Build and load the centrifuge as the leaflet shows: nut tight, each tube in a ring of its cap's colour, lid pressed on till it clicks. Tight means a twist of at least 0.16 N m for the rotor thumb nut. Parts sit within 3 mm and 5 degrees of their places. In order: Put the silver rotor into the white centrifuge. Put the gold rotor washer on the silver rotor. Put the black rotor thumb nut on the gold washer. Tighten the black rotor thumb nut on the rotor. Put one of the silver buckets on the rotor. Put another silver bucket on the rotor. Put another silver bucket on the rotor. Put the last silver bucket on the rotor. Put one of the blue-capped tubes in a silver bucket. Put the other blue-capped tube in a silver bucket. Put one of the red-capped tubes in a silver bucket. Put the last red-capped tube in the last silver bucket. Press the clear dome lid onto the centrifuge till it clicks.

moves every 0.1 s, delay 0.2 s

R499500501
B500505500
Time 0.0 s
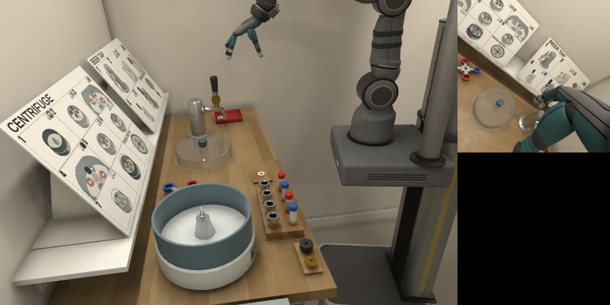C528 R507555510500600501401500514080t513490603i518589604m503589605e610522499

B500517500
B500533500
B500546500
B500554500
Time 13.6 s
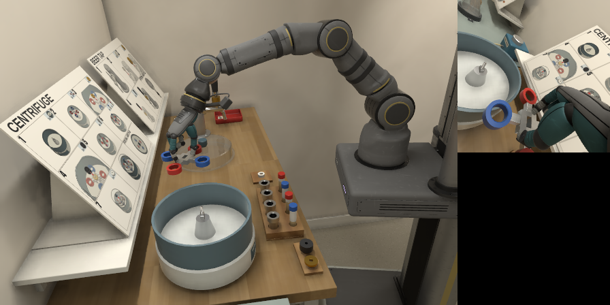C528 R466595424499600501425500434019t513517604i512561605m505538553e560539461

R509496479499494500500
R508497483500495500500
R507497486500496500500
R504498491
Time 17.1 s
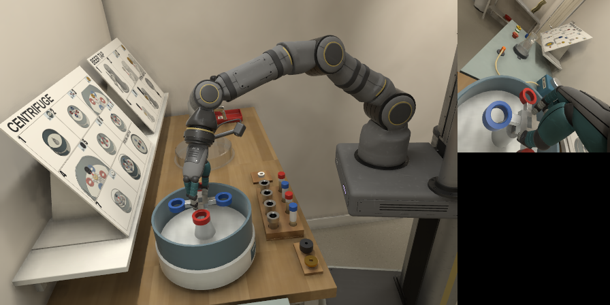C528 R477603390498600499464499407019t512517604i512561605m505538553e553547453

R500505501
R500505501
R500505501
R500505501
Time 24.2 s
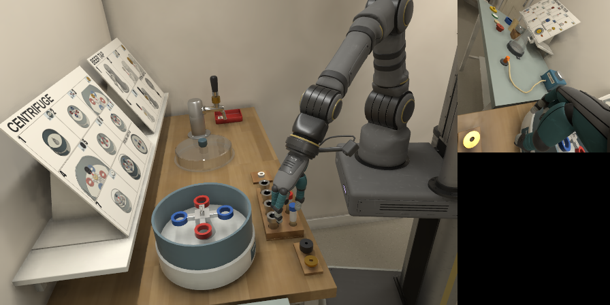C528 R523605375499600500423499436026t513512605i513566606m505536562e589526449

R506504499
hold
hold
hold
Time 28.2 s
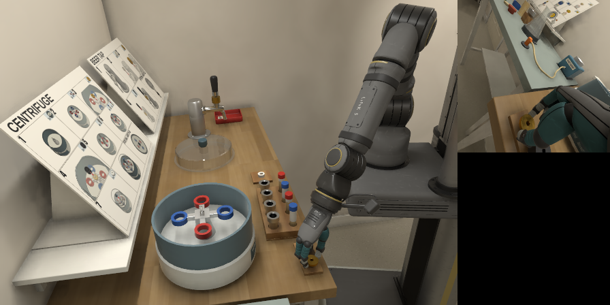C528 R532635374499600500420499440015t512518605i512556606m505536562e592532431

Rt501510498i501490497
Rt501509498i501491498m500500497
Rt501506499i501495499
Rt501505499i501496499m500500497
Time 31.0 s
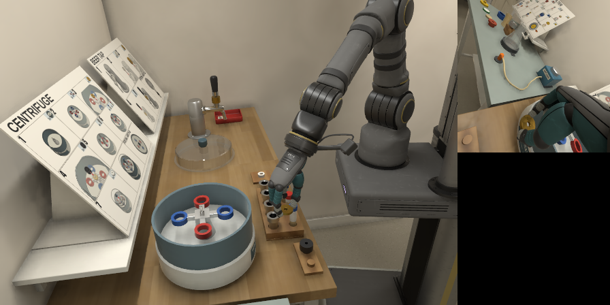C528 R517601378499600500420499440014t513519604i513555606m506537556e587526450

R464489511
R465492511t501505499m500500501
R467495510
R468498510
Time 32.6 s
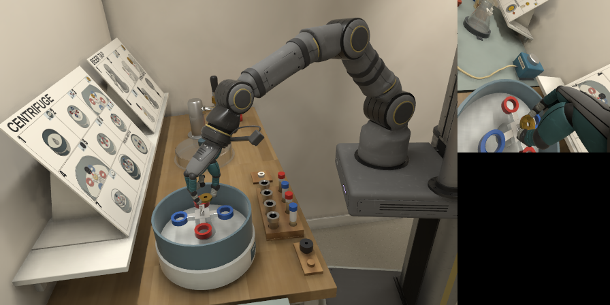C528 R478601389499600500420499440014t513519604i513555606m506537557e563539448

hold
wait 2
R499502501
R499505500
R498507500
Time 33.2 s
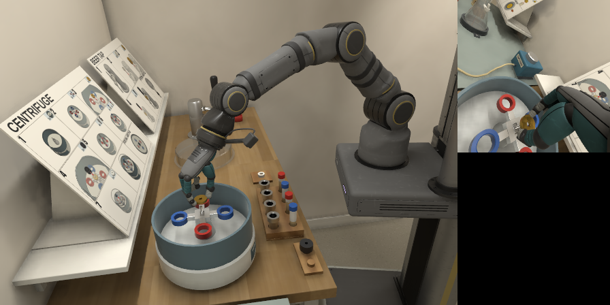C528 R476602389499600500420499440014t513519604i513555606m506537557e562539448

R499507499
R499504500
hold
hold
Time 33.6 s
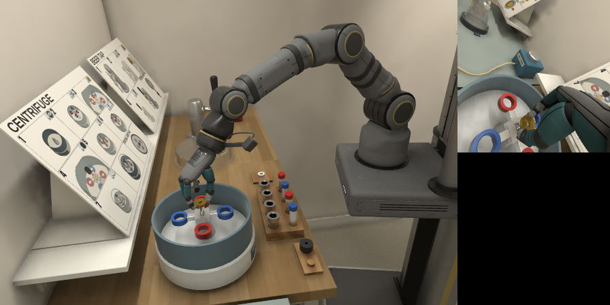C528 R476604389499600500420499440014t513519604i513555606m506537557e561540447

hold
R500500501
hold
R501501501
R501501502
R501502502
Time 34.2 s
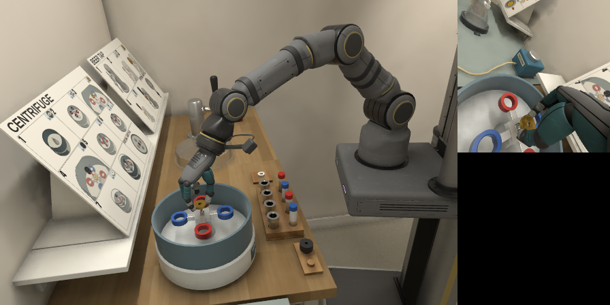C528 R476605389499600500420499440014t513519604i513555606m506537557e561540447

R500502502
R500503501
R500503501
R500503501
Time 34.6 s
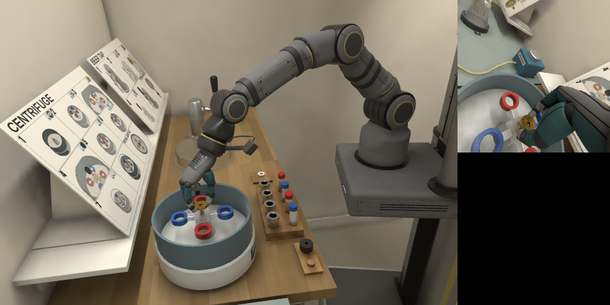C528 R476606389499600500420499440014t513519604i513555606m506537557e561540447

R500503501
R500503501
R500503501
R500503501
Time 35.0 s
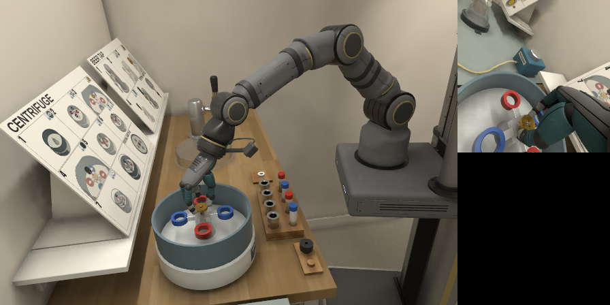C528 R476607389499600500420499440014t513519604i513555606m506537557e561541447

R500503501
R500503501
R500502501
R500501501
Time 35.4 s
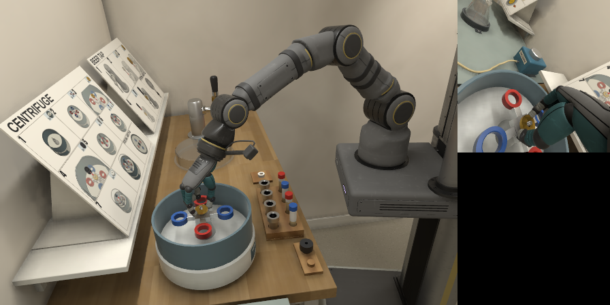C528 R476608389499600500420499440014t513519604i513555606m506537557e561541447

hold
R500500501
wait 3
R500500501
hold
R500501501
hold
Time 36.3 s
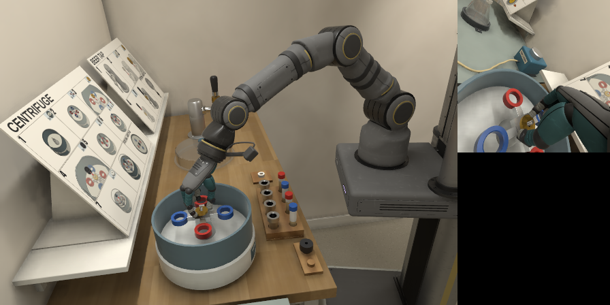C528 R476609389499600500420499440014t513519604i513555606m506537557e560541447

R500499501
hold
Ri501494498
hold
Rm500500499
hold
Ri500495499
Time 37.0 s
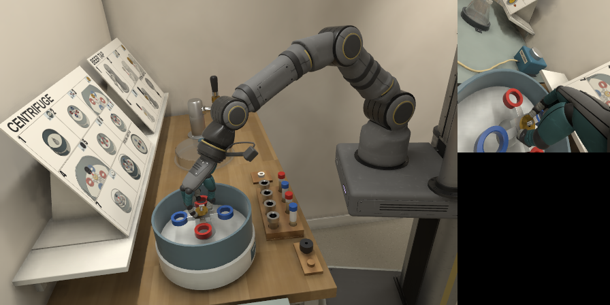C528 R476609389499600500420499440014t513519604i513554605m506537557e560541447

Rt500502500i500498500
Rt500499500i500501500m500500501
hold
Rt500498500i500501500
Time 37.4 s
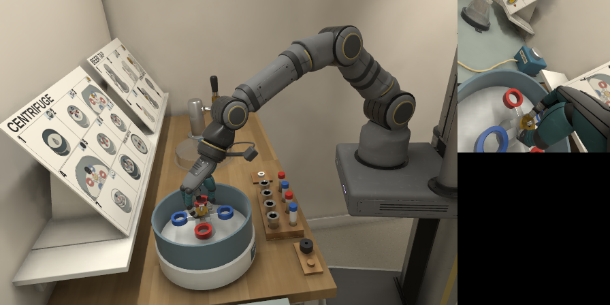C528 R476609389499600500420499440015t513518604i513555606m506537556e560541447

Rt500498500i500502500
Rt500496500i500504500
Rt500496500i500508500m500500502
Rt500498500m500500504
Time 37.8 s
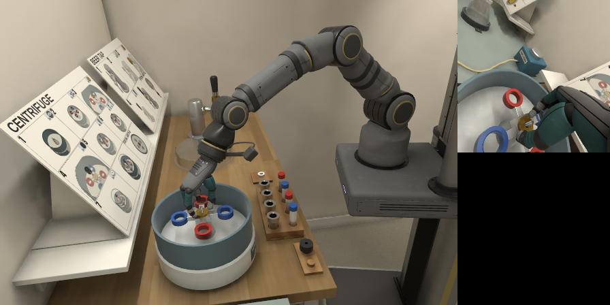C528 R476609389499600500420499440018t513516604i513557606m506537557e560541447

hold
Rt500501500m500500503
hold
Ri500501500
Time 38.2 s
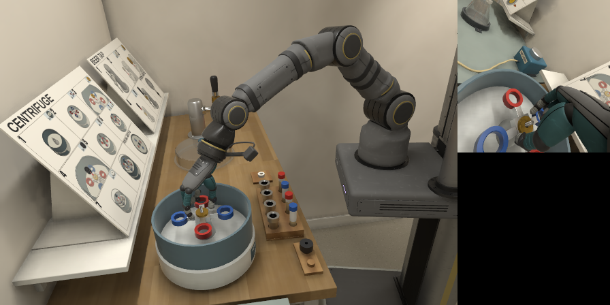C528 R476609389499600500420499440024t513513604i513564606m506536561e560541447

R500493501
R500484502t500499500
R500476502i500501500
R501472502
R501478501
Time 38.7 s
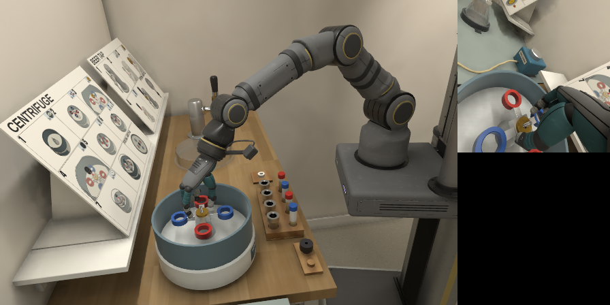C528 R476606389499600500420499440024t513514604i513565606m506536562e561540447

hold
R500496501
hold
hold
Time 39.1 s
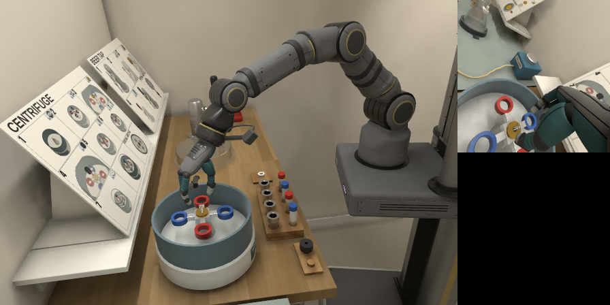C528 R476599389499600500420499440025t513513604i513565606m506536562e562539448

R505498501
R511497500
R518496498
R522496498
R526496498
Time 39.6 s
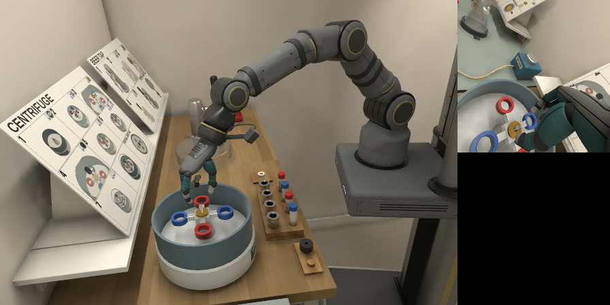C528 R478599389499600500420499440025t513513604i513565606m506536562e565537448

R529496497
R531497496
R533498496
R535498497
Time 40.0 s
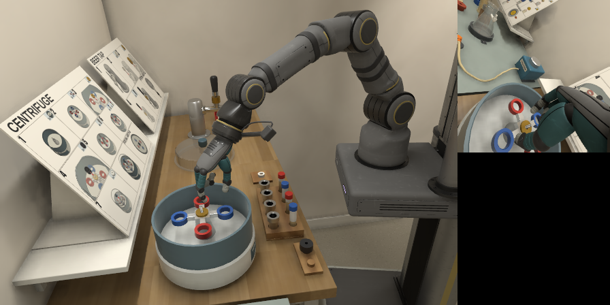C528 R487598388498600500420499440025t513513604i513566606m506536562e572532449

R537499497
R540501497
R542504496
R544507497
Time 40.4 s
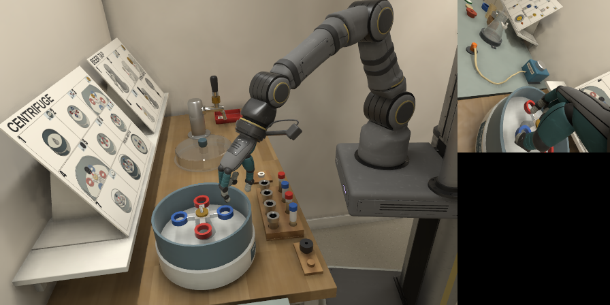C528 R500597386498600500420499440025t513513604i513566606m506536562e581528451

R544511498
R541515499
R537518499t500499500i500501500
R531520500
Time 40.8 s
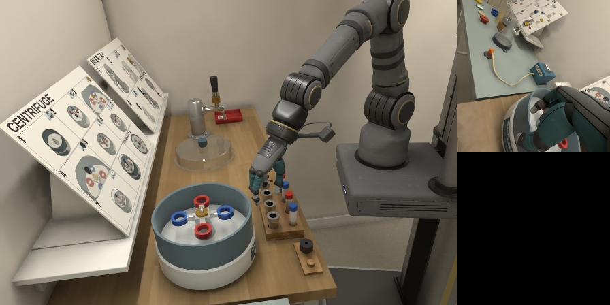C528 R515600384498600500420499440025t513513604i513566606m506536562e590525453

R525521500
R519524500
R515527500
R512530500
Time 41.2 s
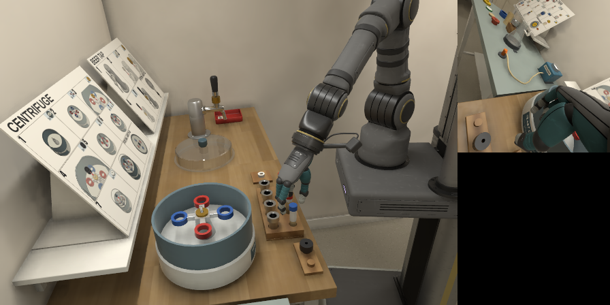C528 R526607384498600500420499440026t513513604i513566606m506536562e593524454

R510530500
R508530501
R506528501
R504525501
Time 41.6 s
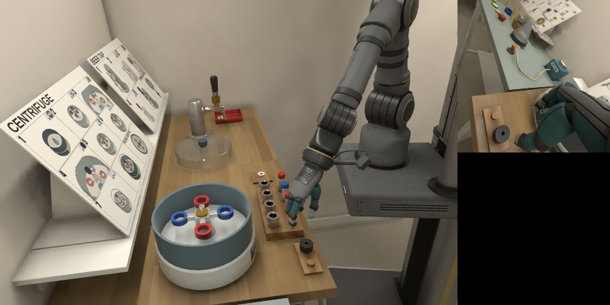C528 R530618384499600500420499440026t513513604i513566605m506536562e591525451

R502521501
R501513501
hold
hold
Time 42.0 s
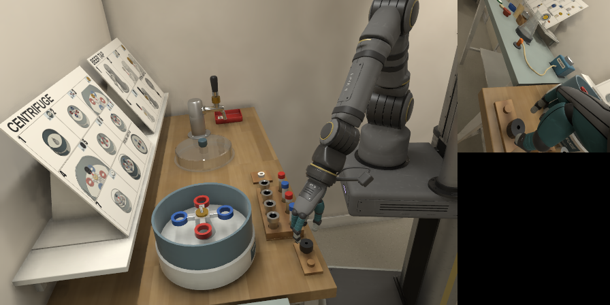C528 R532627384499600500420499440026t513513604i513566605m506536562e590526445

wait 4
R499499502
hold
hold
hold
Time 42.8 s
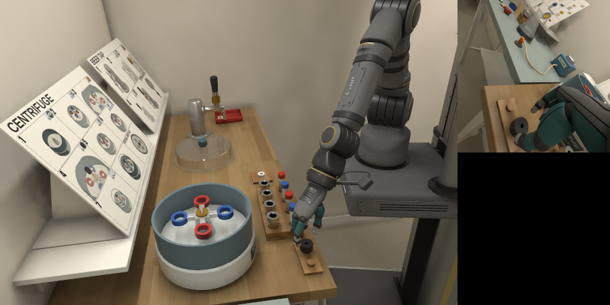C528 R532627384499600500420499440026t513513604i513566605m506536562e590526445

R499500501
R499501501
R499503500
R500505500
R500506501
R500506501
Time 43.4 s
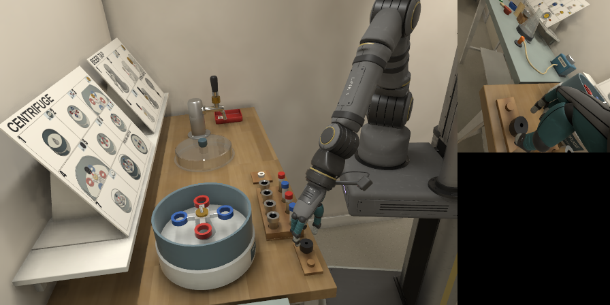C528 R532628384499600500420499440026t513513604i513566605m506536562e590527444

R500507501
R500507501
R500507501
R500506501
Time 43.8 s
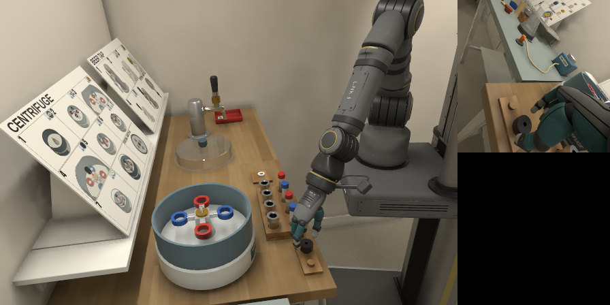C528 R532631384499600500420499440026t513513604i513566605m506536562e591528441

R499505501500500500500
hold
R499500501
hold
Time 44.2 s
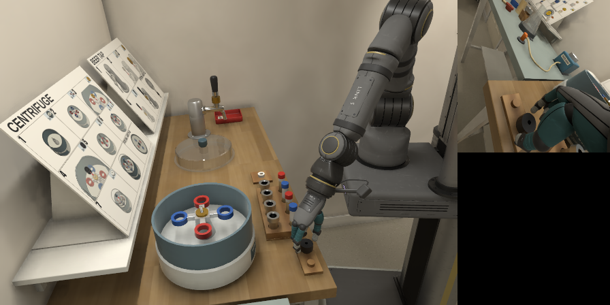C528 R532633384499600501420500440026t513513604i513566606m506536562e593529437

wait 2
Rt500504500i500496500
Rt500505500i500495500
Rt500505500i500495500
Rt500504500i500494500
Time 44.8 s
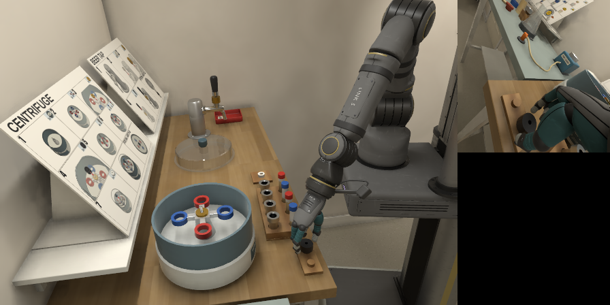C528 R532633384499600501420500440024t513514604i513564606m506536562e593529437

Rt500504500i500494500
Rt500504500i500494500
Rt500504500
Rt500503499i501495499
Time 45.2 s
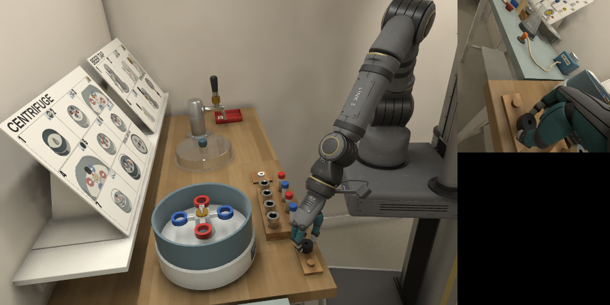C528 R532633384499600501420499440016t513519605i513558606m506536562e593529437

Rt500508498i501491497m500500498
Rt500512497i501487496m500500497
Ri501489497
Rt501513497i502489497m500500497
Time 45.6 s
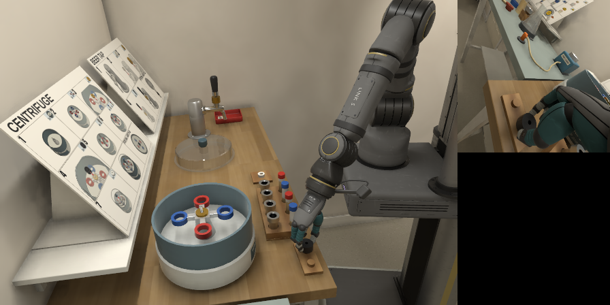C528 R532633384499600501420500440014t513519604i513556605m506537561e593529437

hold
Ri502488497m500500497
hold
hold
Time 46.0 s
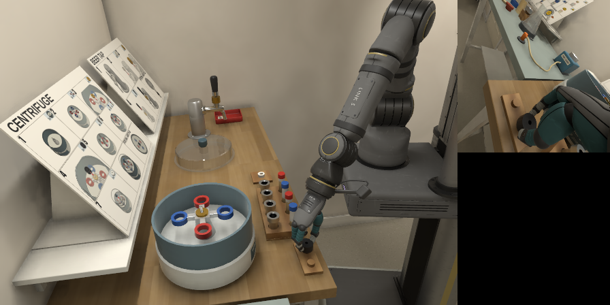C528 R532633384499600501420500440013t513520604i513556605m506537557e593529437

Rm500500498
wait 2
R500497501t502512497m500501498e492497509
R500492501e487495519
R499485501
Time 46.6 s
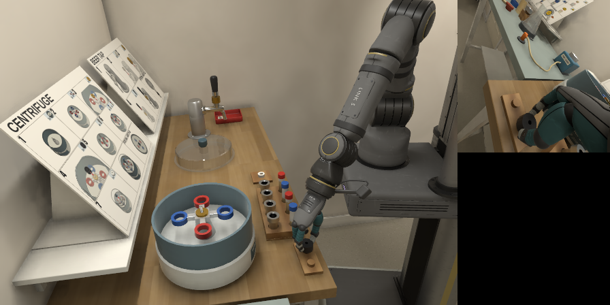C528 R532633384499600501420500440014t513520604i513556605m506537554e593529437

R499481501
R500479501
R500478501
R499476501
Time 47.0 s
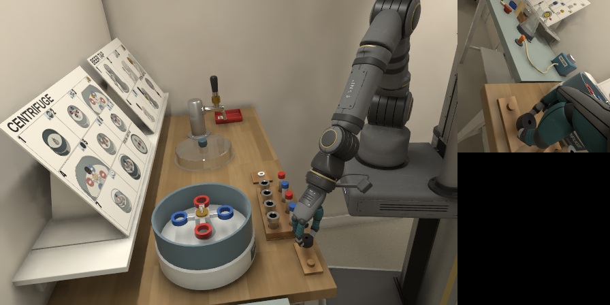C528 R532627384499600501420499440014t513520604i513556605m506538553e589526446

R497473501
R494471501
R492469501
R489469501
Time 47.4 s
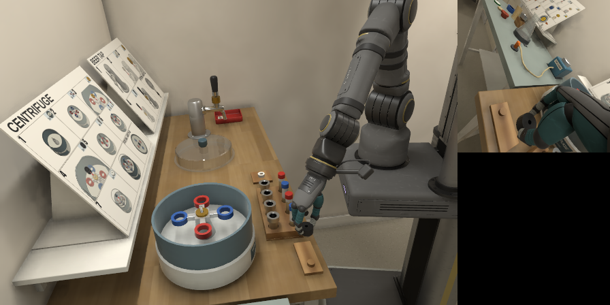C528 R531617384499600500420499440014t513520604i513556605m506538553e591525452

R487470501
R485473501
R483476502
R479478503
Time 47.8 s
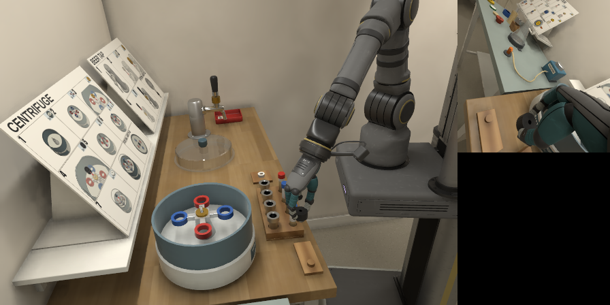C528 R527608384499600500420499440014t513520604i513556605m506538553e593524454

R474480503
R469482504
R466483504
R464485505
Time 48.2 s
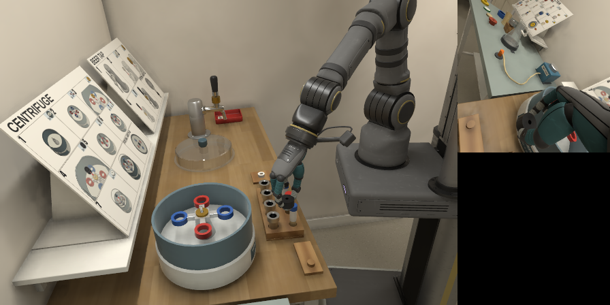C528 R518601385499600501420500440014t513520604i513556605m506538553e591524454

R463487505
R463491505
R464494505
R466497505
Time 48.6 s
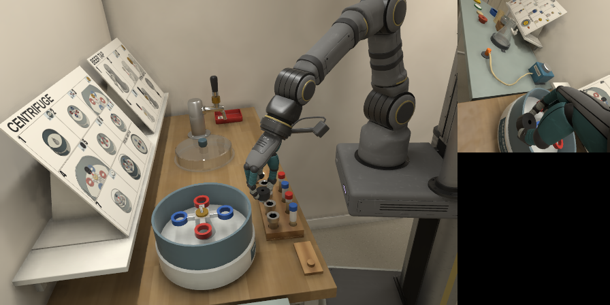C528 R506596386499600501420500440014t513520604i513556605m506538553e583526453

R468499505
R469501504
R470502504
R472503504
